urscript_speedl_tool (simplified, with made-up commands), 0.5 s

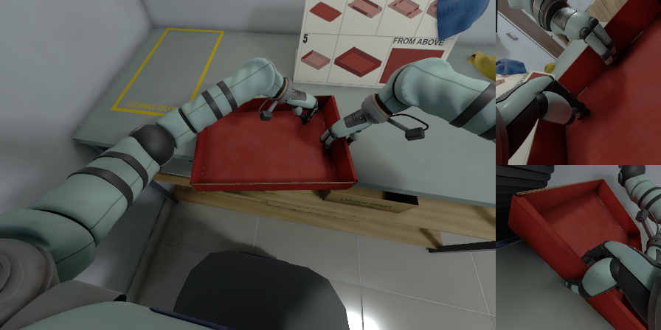R 215 439 279, 9 100 0, -100 9 -1, 15, tips 14 28 103, 16 56 104, 4 56 104. L 148 444 373, 25 97 0, -97 25 0, 0, tips 11 -45 100, 17 -36 103, 3 -40 103. Base. Head 12 48. Camera 1236, -5 89 46, 100 5 0

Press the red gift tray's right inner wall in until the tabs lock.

right: speedl(in_tool([0.000, 0.000, 0.000, 0.00, 0.00, 0.00]), a=5)
right: rq_move(254)
right: set_thumb([0.000, 0.000, 0.000])
right: set_index([0.000, 0.000, 0.000])
right: set_middle([0.000, 0.000, 0.000])
left: speedl(in_tool([0.000, 0.000, 0.000, 0.00, 0.00, 0.00]), a=5)
left: rq_move(255)
left: set_thumb([0.000, 0.000, 0.000])
left: set_index([0.000, 0.000, 0.000])
left: set_middle([0.000, 0.000, 0.000])
set_base([0.000, 0.000, 0.000])
set_head([0.00, 0.00])
